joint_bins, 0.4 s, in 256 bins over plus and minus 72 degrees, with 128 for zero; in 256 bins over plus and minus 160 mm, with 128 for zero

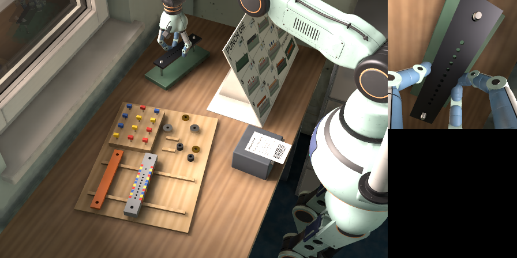R joints 19 74 37 3 69 0, 647 -214 75, -6 5 -100, 94 -34 -7, 30, tips 0 -42 146, 10 11 141, -6 11 140. Torso joints 322. Base. Camera 85 963 1149, 25 -61 -75, -92 -40 1

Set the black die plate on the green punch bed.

128 130 126 128 128 128 26 128 128 129 120 131 123 137 131 124 128 128 128 128
